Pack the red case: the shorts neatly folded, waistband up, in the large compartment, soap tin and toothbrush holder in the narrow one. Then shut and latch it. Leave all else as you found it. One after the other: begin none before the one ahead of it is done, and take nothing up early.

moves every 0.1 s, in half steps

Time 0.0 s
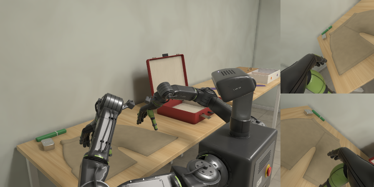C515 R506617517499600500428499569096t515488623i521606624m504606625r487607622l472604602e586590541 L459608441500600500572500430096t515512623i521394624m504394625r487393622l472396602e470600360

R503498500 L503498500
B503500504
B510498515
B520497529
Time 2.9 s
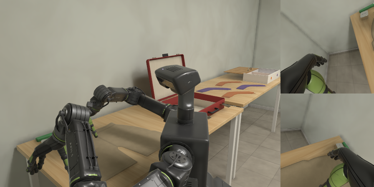C515 R432619494503600493403505524096t515488623i521606624m504606625r487607622l472604602e489591557 L428608406500600500597500476096t515512623i521394624m504394625r487393622l472396602e479600342

R509514475476502486500e500506503
R511516468469502485500e500510503
R513516464464504482500e501516507
R514512459460506477500e500516506
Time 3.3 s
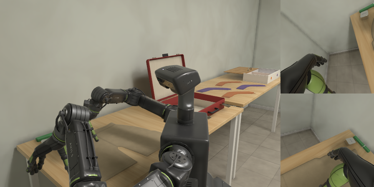C515 R434622487513596475405519523096t515488623i521606624m504606625r487607622l472604602e489593558 L428608406500600500597500476096t515512623i521394624m504394625r487393622l472396602e479600342

R514504454454508474500e500516506
R515500451450512473500e501518507
R513490450445516470500e503520509
R509480451440518465500e503522509
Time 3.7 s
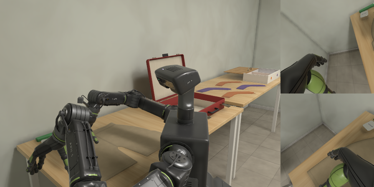C515 R437622473529572437415549517096t515488623i521606624m504606625r487607622l472604602e489597559 L428608406500600500597500476096t515512623i521394624m504394625r487393622l472396602e479600342

R502470455436522461500e501522507
R492458461435528457500e503526509
R478446471431532452500e501530507
R465438483428534449500e507528510
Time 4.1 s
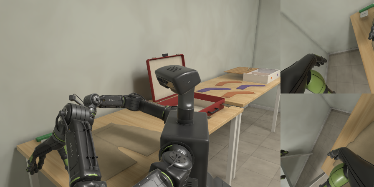C515 R435611463529521407438578499096t515488623i521606624m504606625r487607622l472604602e489602561 L428608406500600500597500476096t515512623i521394624m504394625r487393622l472396602e479599342

R450434500427538448500e507526510 Le500500500
R433434519424542442500e507530510
R418438541423544438500e508530512
R406456563423548432500e507532510
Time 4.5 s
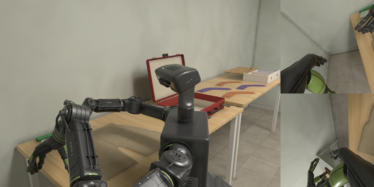C515 R419595466494460409471588463096t515488623i521606624m504606625r487607622l472604602e491608563 L428608406500600500597500476096t515512623i521394624m504394625r487393622l472396602e479599342

R395470584423550432500e510532510
R389490606423550429500e512532510
R389512625423550429500e511530509
R400524628425550434500e505522506
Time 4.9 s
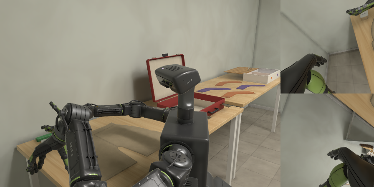C515 R392591491437437455491563423096t515488623i521606624m504606625r487607622l472604602e492615565 L428608406500600500597500476096t515512623i521394624m504394625r487393622l472396602e479599342

R416514616433548445500e503506503
R431492599444544454500e493486496
R446486583452540460500e489476494
R455492575455538460500e488474490
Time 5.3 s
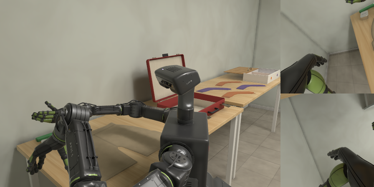C515 R374593516410458508479527406096t515488623i521606624m504606625r487607622l472604602e492613565 L428608406500600500597500476096t515512623i521394624m504394625r487393622l472396602e479600342

R467506564458532457500e492474491
R478514556459530456500e492472491 Le500500500
R488522546463526455500e492472491 Le501500499
R497528535463522455500e495472491
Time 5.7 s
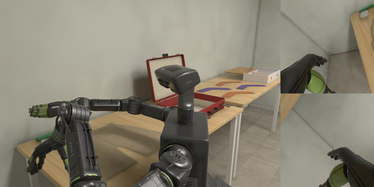C515 R368598530407497536463508407096t515488623i521606624m504606625r487607622l472604602e490607563 L428608406500600500597500476096t515512623i521394624m504394625r487393622l472396602e479599342

R507532531464522452500e493478490
R514534539462524450500e493486490
R519534547464524452500e496488493
R526534552466524455500e495492494
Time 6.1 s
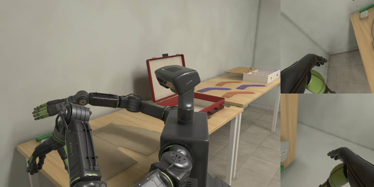C515 R371608539422542546449498414096t515488623i521606624m504606625r487607622l472604602e489603561 L428608406500600500597500476096t515512623i521394624m504394625r487393622l472396602e479599342

R531534545469522458500e493502493
R535534535470520459500e493502493
R537530525472516464500e496500496
R539524518474512467500e496502496
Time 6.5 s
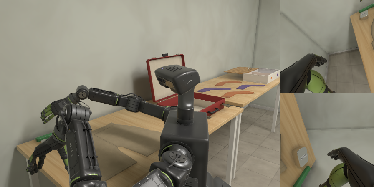C515 R379617546446573542436497423096t515488623i521606624m504606625r487607622l472604602e489604560 L428608406500600500597500476096t515512623i521394624m504394625r487393622l472396602e479599342

R539520513477510469500
R535514506478506474500
R531512504481504477500
R528510501484504480500
